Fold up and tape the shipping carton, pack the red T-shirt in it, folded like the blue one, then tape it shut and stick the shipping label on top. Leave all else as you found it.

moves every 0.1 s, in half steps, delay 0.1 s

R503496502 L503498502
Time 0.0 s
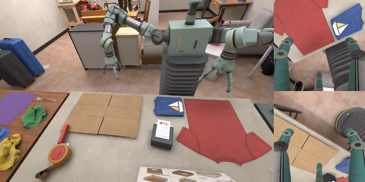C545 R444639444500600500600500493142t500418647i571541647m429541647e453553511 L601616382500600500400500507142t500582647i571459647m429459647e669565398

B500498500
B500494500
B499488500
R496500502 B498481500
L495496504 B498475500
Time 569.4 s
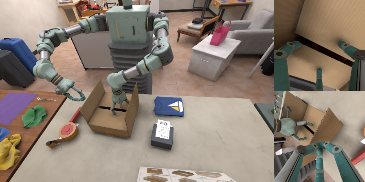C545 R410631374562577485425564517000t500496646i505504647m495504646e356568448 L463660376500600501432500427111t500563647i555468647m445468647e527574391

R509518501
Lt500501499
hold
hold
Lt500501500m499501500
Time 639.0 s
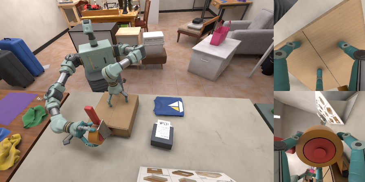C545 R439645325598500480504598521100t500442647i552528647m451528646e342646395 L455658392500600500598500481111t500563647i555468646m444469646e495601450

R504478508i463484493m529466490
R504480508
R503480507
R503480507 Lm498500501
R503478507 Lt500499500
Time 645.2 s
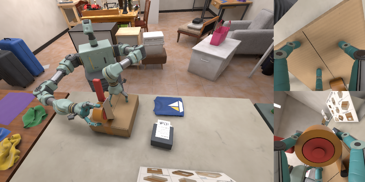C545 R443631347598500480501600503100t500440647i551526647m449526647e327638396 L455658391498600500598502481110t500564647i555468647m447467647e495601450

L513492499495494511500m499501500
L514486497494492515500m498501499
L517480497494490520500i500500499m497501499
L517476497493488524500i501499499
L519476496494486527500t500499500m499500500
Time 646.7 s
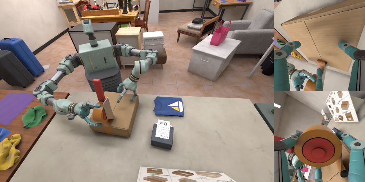C545 R444631347598500480500600503100t500440647i551526647m449525647e327638396 L467647388443579478580560507111t500563647i555468647m445468647e520620466

L531488504499486538500
L532488503499488538500
L530490501500488536500
L529494500501490534500
L526498501501492530500
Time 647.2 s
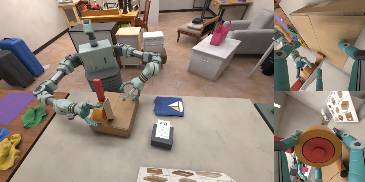C545 R444631347598500480500600503100t500440647i551526647m449525647e327638396 L473645388426561472560579513111t500563647i555468647m445468647e525629472

L524502500501494527500
L519504501500494522500
L516506501500496517500
L511504502501496513500t500501500
L509506501500498510500
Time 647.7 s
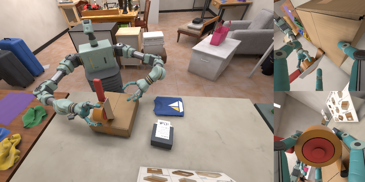C545 R444631347598500480500600503100t500440647i551526647m449525647e327638396 L477645388419549469547587515109t500561647i555468647m445468647e526634474

Lt500504500
L503504502499500504500
Lt500506500
Lt500507499
Lt500508499
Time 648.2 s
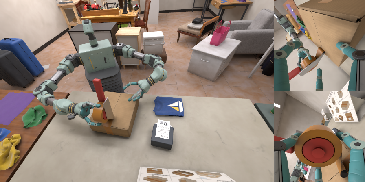C545 R444631347598500480500600503100t500440647i551526647m449525647e327638396 L478646388417545468543589515108t500559647i555468647m445468647e527636475

Lt500509499
Lt500510499
Ri472476494 Lt500510499
L499504502t500511499
L499506502t500512498
L499508502
L499510502t500513498
hold
L500510500t500514498
Lt500515498
Lt500516498
Lt500517498
hold
L500512500t500518497
Lt500518497
Lt500519497
Lt500520497
hold
Lt500521496
Lt500521496
Lt500522496
L500512500
R501500503 Lt500523495
R501500506497500501500 L502512501
L502512501
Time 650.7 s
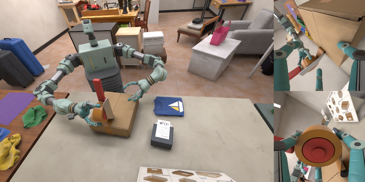C545 R444631347598500480500600503100t500440647i551526647m449525647e327638396 L478645388417545468543589515109t500562647i555468647m445468647e526636475

R502498508 Lt500523495
R503498509497500501500 L502510501
R504498512
R504498512494500501500 Lt500523494
R504498515
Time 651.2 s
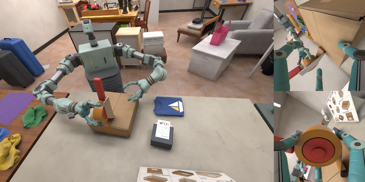C545 R444631348598500480500600502100t500440647i551526647m449525647e327638396 L478645388416545468542589515110t500563647i555468647m445468647e526636475

R503498517494500501500
R505498518
R505498518494500501500 L503512502
R505498521 Lt500521495
R504498522494500501500
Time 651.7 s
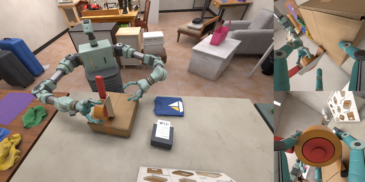C545 R444630352598500480500600498100t500440647i551526647m449525647e325636397 L477644388416545468542589515111t500564646i555468647m445468647e526636475

R506498523494500501500
R508498524493500500500
R506498526492498502500
R507498529 Lt500520496
R507498529493500503500 L503510502
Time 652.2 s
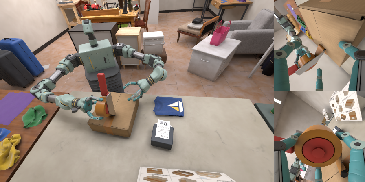C545 R445630356598500480499600494100t500440647i551526647m449525647e324635397 L477644388416545468542589515111t500564646i555468647m445468647e526636475

R509498530492500502500 Lt500519496
R509498530492500502500 L503512502
R507500532492500502500 Lt500518496
R507500532492500502500
R507500532t499534496i472477494m532476491 Lt500517496
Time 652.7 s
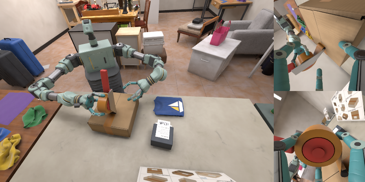C545 R446630362598500480498599490100t500440646i552525647m450525647e323631397 L477644388416545468542589515111t500565646i555468647m445468647e526636475

R509500530494500501500
R509498530493500503500
R509498530492500502500 L503510502t500516497
R507498532492498502500
R506498531 L503510502
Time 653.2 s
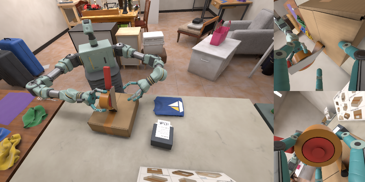C545 R448629368598500480497599484100t500439646i552525647m450525647e322626397 L477645388416545468542589515111t500564646i555468647m445468647e526636475

R506498531494500501500t499534496i472479494m531475491 Lt500516497
R506498531494500501500
R507498532492500502500 Lt500515497
R507498532
R507498532493500503500
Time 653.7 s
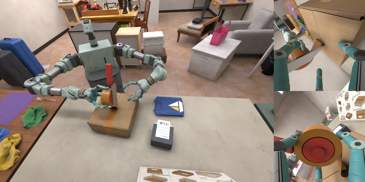C545 R449629374598500480496598479100t500440646i552525647m450525647e322621398 L478645388416545468542589515111t500564646i555468647m445468647e526636475

R507498532494500501500 L503512502t500515497
R509498530493500500500
R509498530493500500500i471480494m530474491 Lt500515497
R509498530493500503500
R507498532493500503500 Lt500515498
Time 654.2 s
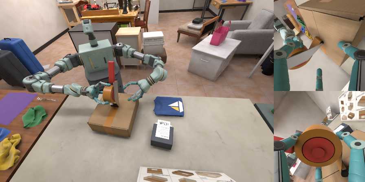C545 R450629380598500480495597474100t500440646i552525647m450525647e323617398 L478645388416545468542589515110t500563646i555468647m445468647e526636475

R506498531494500501500
R507498529493500500500
R507498529494500501500
R506498531494500501500
R506500531494500501500 L502510501
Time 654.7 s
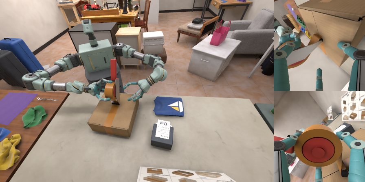C545 R452629386598500480494595469100t500440646i552525647m450525647e326612398 L478645388416545468542589515110t500562647i555468647m445468647e527636475

R506500531493500500500 Lt500516497
R507500529493500503500i471481495m530473491
R506500531494500501500 Lt500517497
R507500529494500501500
R506500531494500501500
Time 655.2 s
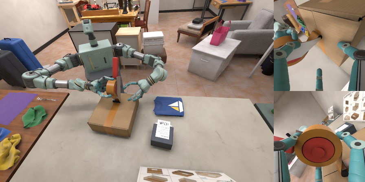C545 R453629392598500480492593464100t500440646i552525647m450525647e328609398 L478645388416545468542589515110t500562647i555468647m445468647e526636475

R507500529494500501500
R506500531494498501500
R507500529494500501500
R507500529494500501500i470482495m529472491 Lt500518497
R509500530494500501500
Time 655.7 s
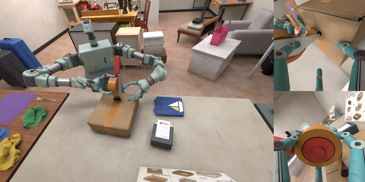C545 R454630398598500480491591459100t500440646i552525647m450525647e331606398 L478645388416545468542589515110t500562647i555468647m445468647e526636475

R506500531494500501500
R506500531494500501500
R507500529494500501500
R507500529494500501500
R506500526
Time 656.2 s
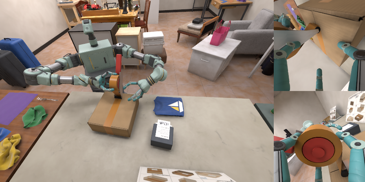C545 R455630404598500480491589455100t500440646i552525647m450525647e334604399 L478645388416545468542589515110t500562647i555468647m445468647e526636475

R505500525496500499500
R505500525496500499500 Lt500518496
R504498522
R503498521497500501500
R504498519497500501500
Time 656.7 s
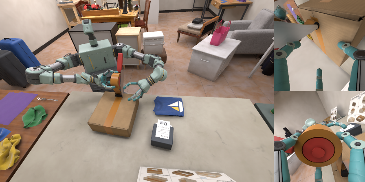C545 R456630409598500480490587451100t500440646i552525647m450525647e338602399 L478645388416545468542589515110t500562646i555468647m445468647e526636475

R504500519497498501500e514492500
R505500518497498501500t500534496m529471491e514492500 Lt500519497
R503498517497500501500e512496501
R503498514e510500500
R502498511 L502512501
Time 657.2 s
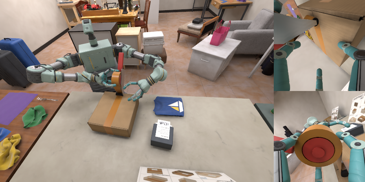C545 R457630413598500480489585448100t500440646i552525647m450525647e340600399 L478645388416545468542589515110t500562647i555468647m445468647e526636475

R502498511500500500500
R503498509
R503498509498500499500 L502510501
hold
R501498506
